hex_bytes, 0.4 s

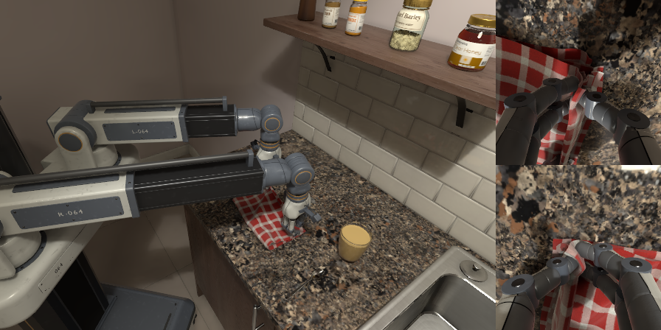R 162 716 614, 10 99 7, -76 12 -64, 0, tips 0 -7 146, 12 5 146, -12 4 147. L 78 674 775, 1 100 0, 81 0 58, 0, tips 0 5 147, 12 -7 148, -12 -6 148. Camera 744, 1 61 79, 100 -2 0

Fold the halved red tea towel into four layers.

800800800800800800FFF8008008008008008008008008007FB886830800800800FFF800800800800800800800800800
